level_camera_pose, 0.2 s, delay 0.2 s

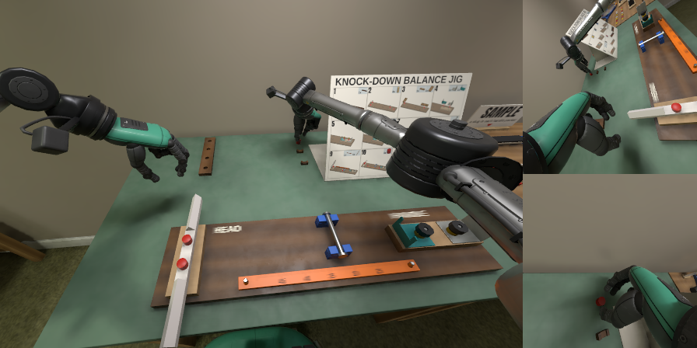R 151 400 600, 0 100 0, 54 0 84, 30, tips 15 25 124, 24 70 126, 6 69 125, -10 40 66, -21 39 60. L -205 297 291, 0 100 0, -87 0 -50, 35, tips 15 -22 124, 24 -72 125, 7 -72 125, -10 -40 66, -21 -39 59. Base. Head -5 38. Camera 439, 1 71 70, 100 -1 0
R538600400500600500554500584030t500500500i500500500m500500500r500500500l500500500 L449574323500600500413500450035t500500500i500500500m500500500r500500500l500500500 B500500500 E500500

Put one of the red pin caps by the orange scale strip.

R537603400500600500554500584028t500501500i500498500m500499500l501500500 Li500501500l500499500
